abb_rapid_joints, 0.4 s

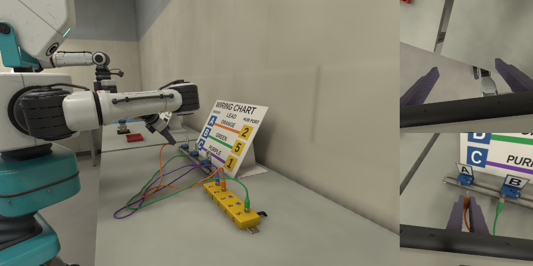R joints 93 20 -97 103 -131 76 107, 580 -20 93, 66 7 -74, -19 -95 -26, 12. L joints -41 132 57 102 121 -90 45, 428 258 218, 0 0 -100, 0 -100 0, 128. Torso joints 332. Base. Camera -101 -761 363, 75 62 -23, 63 -77 -2
T_ROB_R: MoveAbsJ [92.7,20.4,-96.9,102.6,-130.7,75.9,106.7], vmax, fine, tool0;
T_ROB_R: g_MoveTo 12.5;
T_ROB_L: MoveAbsJ [-41.2,132.4,57.1,102.2,121.2,-90.0,45.3], vmax, fine, tool0;
T_ROB_L: g_MoveTo 128.0;
Set_torso [332.2];
Set_base [0.0,0.0,0.0];

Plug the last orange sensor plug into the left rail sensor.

T_ROB_R: MoveAbsJ [89.8,3.4,-97.6,83.0,-132.1,83.6,117.4], vmax, fine, tool0;
T_ROB_R: g_MoveTo 0.0;
T_ROB_L: MoveAbsJ [-41.1,132.4,57.1,102.2,121.3,-90.0,45.3], vmax, fine, tool0;
Set_base [-0.1,0.0,0.0];
